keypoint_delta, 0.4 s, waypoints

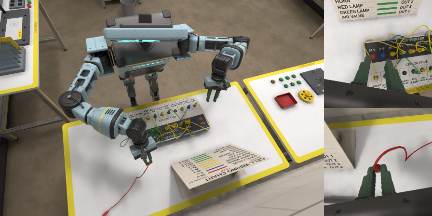R -9 851 153, 25 85 -47, -88 0 -47, 12. L 319 774 468, -2 90 -43, -100 0 3, 28. Base. Camera 1056, 6 88 46, 100 -7 0

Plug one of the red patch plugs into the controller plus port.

R500499501489501494510501505 L500500501500499500500499500 B474562501
